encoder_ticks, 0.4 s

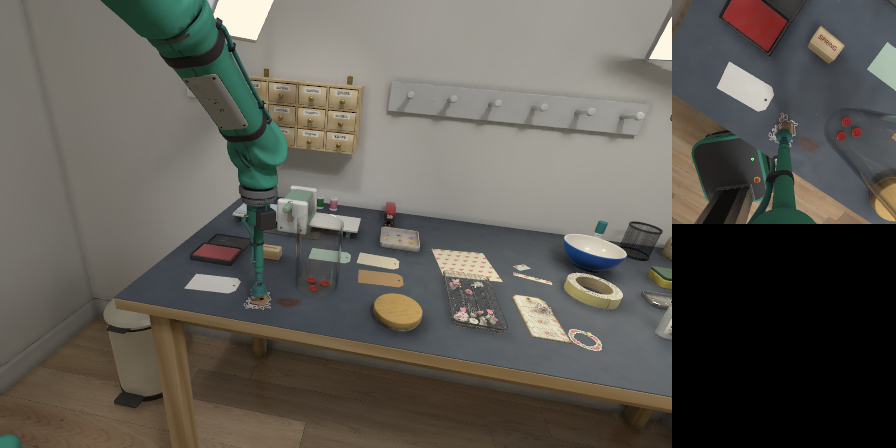R joints 53 30 23 81 -14 54 -67, 410 -464 22, -1 1 -100, 0 -100 -1, 40. Torso joints 505. Camera -168 -208 468, 72 -56 -41, -58 -81 8
2650,2386,2315,2968,1885,2665,1282,40,505

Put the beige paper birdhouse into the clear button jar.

2650,2404,2329,2963,1895,2629,1292,0,505
